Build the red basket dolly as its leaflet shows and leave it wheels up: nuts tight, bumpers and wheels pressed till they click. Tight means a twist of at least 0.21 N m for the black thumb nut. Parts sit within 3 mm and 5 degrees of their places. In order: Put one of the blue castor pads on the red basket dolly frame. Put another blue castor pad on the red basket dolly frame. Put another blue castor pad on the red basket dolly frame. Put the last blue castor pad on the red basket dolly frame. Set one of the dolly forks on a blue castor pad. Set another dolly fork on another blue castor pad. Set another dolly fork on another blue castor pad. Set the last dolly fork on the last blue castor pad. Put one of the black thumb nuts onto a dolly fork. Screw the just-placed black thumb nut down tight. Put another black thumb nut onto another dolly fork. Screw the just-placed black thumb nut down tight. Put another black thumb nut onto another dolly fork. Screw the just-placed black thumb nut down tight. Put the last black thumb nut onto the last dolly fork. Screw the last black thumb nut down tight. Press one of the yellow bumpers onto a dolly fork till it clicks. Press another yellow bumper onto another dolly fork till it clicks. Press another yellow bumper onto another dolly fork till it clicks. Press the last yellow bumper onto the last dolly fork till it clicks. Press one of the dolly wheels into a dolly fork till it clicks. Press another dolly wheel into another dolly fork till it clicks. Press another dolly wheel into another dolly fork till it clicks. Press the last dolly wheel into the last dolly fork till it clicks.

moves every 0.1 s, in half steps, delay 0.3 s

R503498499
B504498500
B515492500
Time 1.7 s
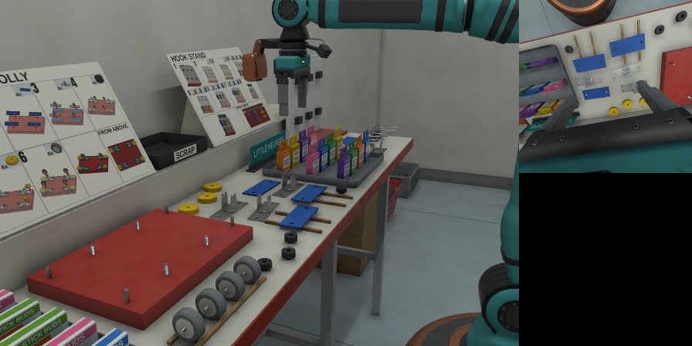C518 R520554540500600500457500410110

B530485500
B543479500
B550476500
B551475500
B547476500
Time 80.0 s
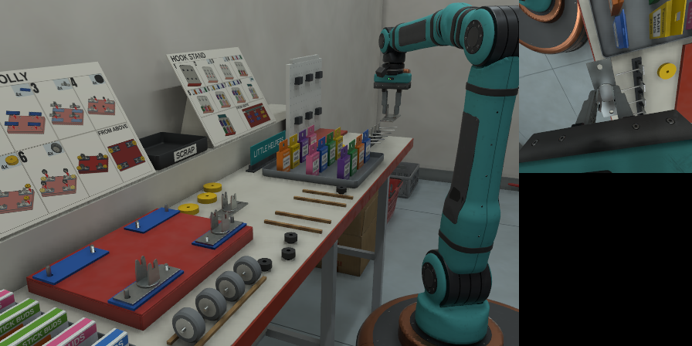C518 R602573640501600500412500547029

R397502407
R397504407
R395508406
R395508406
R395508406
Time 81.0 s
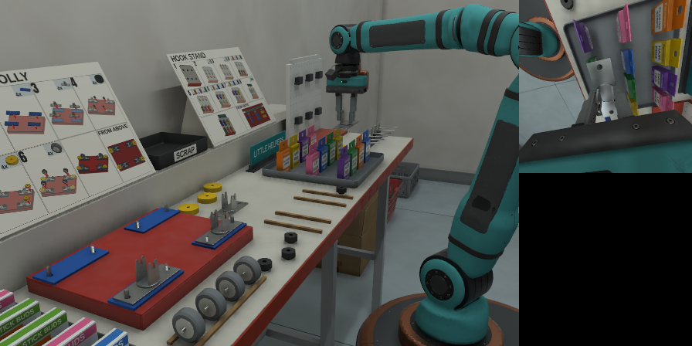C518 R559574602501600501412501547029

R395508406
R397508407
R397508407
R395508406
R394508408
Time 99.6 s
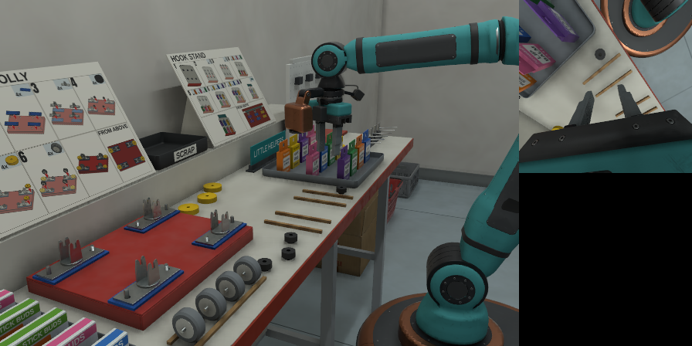C518 R547586553500600499568500427044

R526568520501458498500
R516562514501466498500
R508544506500478500500
R504524502
R503508499502496501500
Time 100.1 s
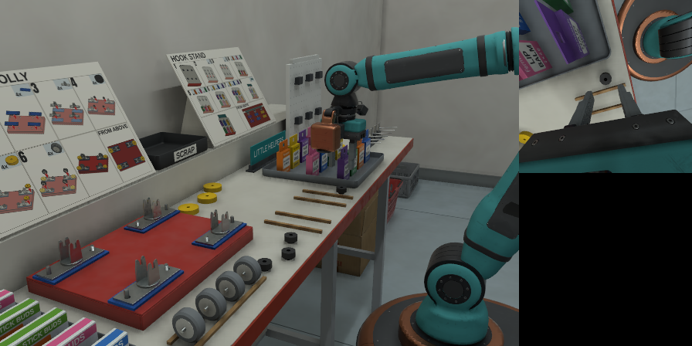C518 R554599558500600500587500450044

R500500500
hold
hold
hold
hold
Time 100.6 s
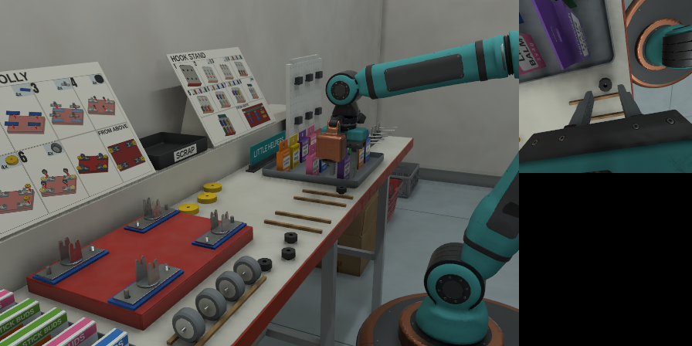C518 R554602558500600501589500455044

R501498498
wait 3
R501514498
R501530498498500499500
R501546498
R501548498
R501540498
R503530499
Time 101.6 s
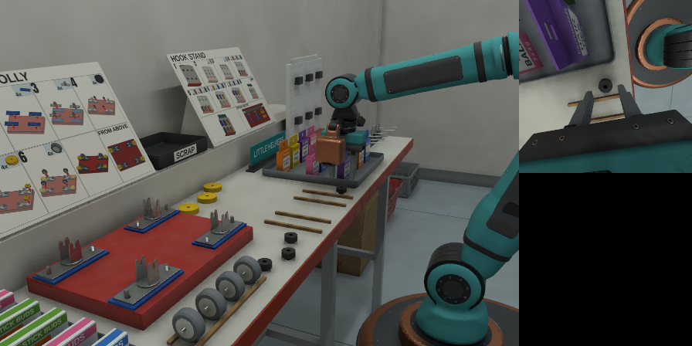C518 R554606558501600500589500455044

R502516501
hold
hold
hold
R501498498499500502471
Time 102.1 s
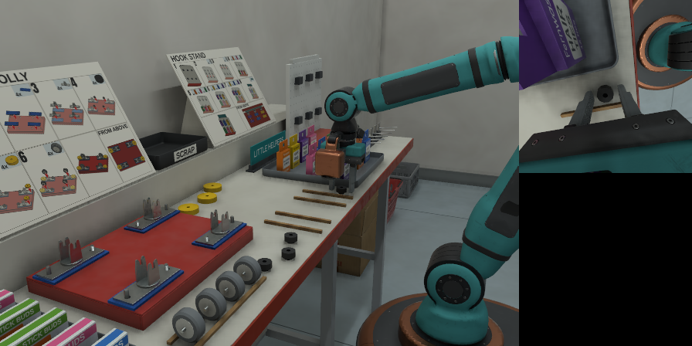C518 R554613558500600500589499455044

hold
hold
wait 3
R502480501500498500500
R502456501500494500500
R500426500500486500500
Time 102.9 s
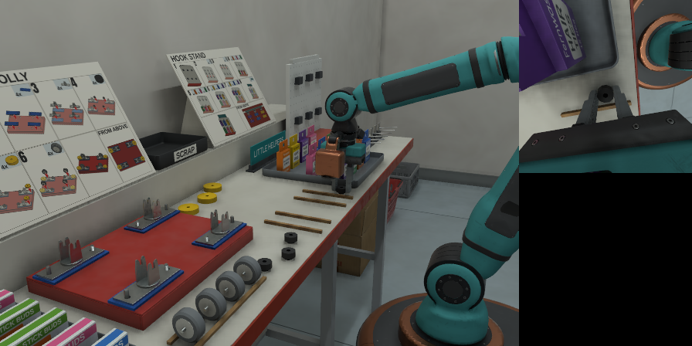C518 R554612558500600499589500455028

R499412497500480500500
R493420495501478498500
R490440493501482498500
R490466493
hold
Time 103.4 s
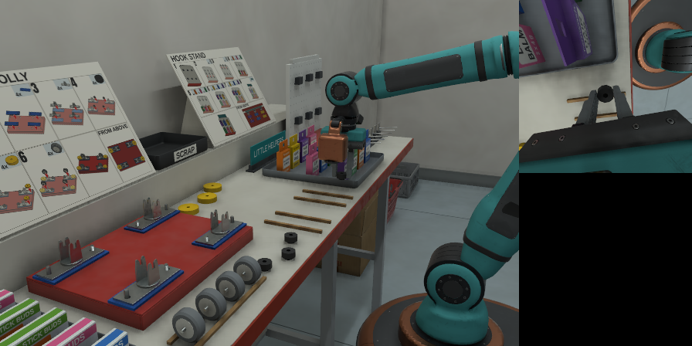C518 R554599557500600500593500464028

hold
hold
R481488489499490502500
R457478474499482502500
R425474456500474500500
R403478442500470500500
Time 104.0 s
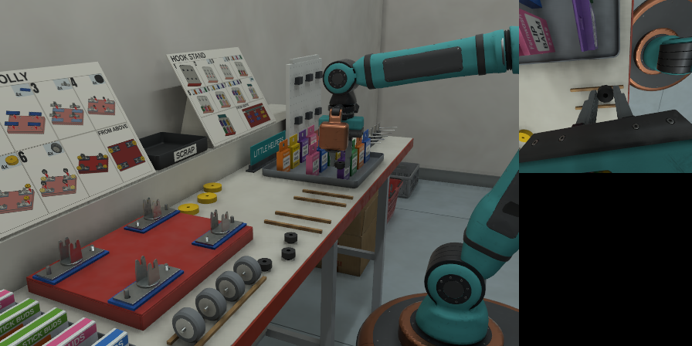C518 R552594556500600500595500469028

R387482433500466500500
R380484430499464502500
R381484428497464501500
R381484428497464501500
R381484428497466501500
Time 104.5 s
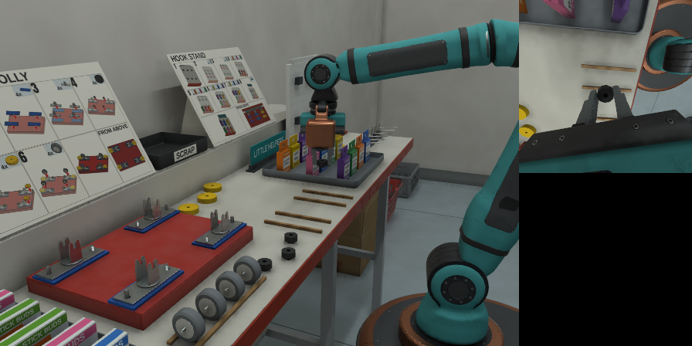C518 R531590545501600501600499492028

R381484428499466502500
R383486429499466502500
R383486429499464502500
R382484431498464499500
R382484431498464499500
